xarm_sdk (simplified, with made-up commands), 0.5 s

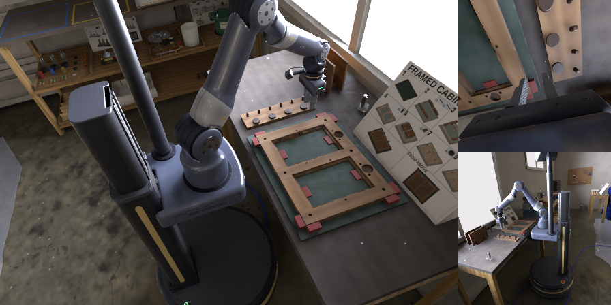R 517 155 90, 0 0 -100, 1 100 0, 32. Base. Camera 5 -637 846, 14 66 -74, 94 -32 -10
arm.set_servo_cartesian([517.4, 155.2, 89.8, -180.0, 0.0, 179.3])
arm.set_gripper_position(250)
base.move(0.0, 0.0, 0.0)

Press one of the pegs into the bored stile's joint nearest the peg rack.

arm.set_servo_cartesian([548.1, 246.0, 74.6, -180.3, 0.2, 179.3])
base.move(0.0, -0.1, 0.0)
